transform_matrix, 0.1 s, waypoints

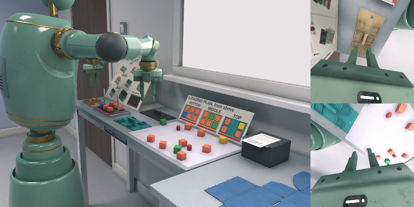R 348 -388 163, 0 1 -100, 78 -62 -1, 31. L 385 271 116, 0 1 -100, -100 -6 0, 26. Base. Camera -283 -1366 441, 55 80 -25, 83 -56 0
right matrix: 0.622 0.783 -0.003 0.348 0.783 -0.622 0.011 -0.388 0.007 -0.009 -1.000 0.163; gripper: 0.031
left matrix: 0.057 -0.998 0.000 0.385 -0.998 -0.057 0.007 0.271 -0.007 -0.001 -1.000 0.116; gripper: 0.026
base: 0.000 0.000 0.000

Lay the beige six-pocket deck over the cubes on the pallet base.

right matrix: 0.611 0.792 -0.002 0.343 0.792 -0.611 0.007 -0.411 0.004 -0.006 -1.000 0.160
left matrix: -0.009 -1.000 0.011 0.382 -1.000 0.009 0.002 0.268 -0.002 -0.011 -1.000 0.100
base: 0.000 0.001 0.000
